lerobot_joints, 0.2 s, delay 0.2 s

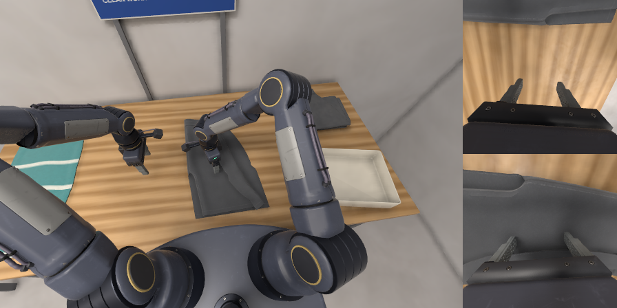R joints -14 70 12 84 -47 44 -49, 488 13 19, 0 0 -100, 96 29 0, 99. L joints 17 35 16 106 -42 47 -63, 448 247 132, -1 0 -100, -100 1 1, 71. Torso joints 579. Base. Head -8 58. Camera 42 -8 778, 52 -7 -85, -14 -99 0
{"right_j1.pos": -13.5, "right_j2.pos": 69.6, "right_j3.pos": 12.4, "right_j4.pos": 84.0, "right_j5.pos": -46.9, "right_j6.pos": 44.2, "right_j7.pos": -48.9, "right_grip.pos": 90, "left_j1.pos": 17.0, "left_j2.pos": 35.0, "left_j3.pos": 16.0, "left_j4.pos": 106.4, "left_j5.pos": -42.1, "left_j6.pos": 46.9, "left_j7.pos": -63.0, "left_grip.pos": 64, "t1.pos": 578.8, "forward.pos": 0.0, "left.pos": 0.0, "turn_left.pos": 0.0, "pan.pos": -8.0, "tilt.pos": 58.0}

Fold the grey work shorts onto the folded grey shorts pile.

{"right_j1.pos": -11.9, "right_j2.pos": 68.6, "right_j3.pos": 12.3, "right_j4.pos": 84.7, "right_j5.pos": -47.1, "right_j6.pos": 43.9, "right_j7.pos": -50.3, "right_grip.pos": 90, "left_j1.pos": 17.0, "left_j2.pos": 35.0, "left_j3.pos": 16.0, "left_j4.pos": 106.4, "left_j5.pos": -42.1, "left_j6.pos": 46.9, "left_j7.pos": -63.0, "left_grip.pos": 64, "t1.pos": 578.7, "forward.pos": 0.0, "left.pos": 0.0, "turn_left.pos": 0.0, "pan.pos": -8.0, "tilt.pos": 57.9}
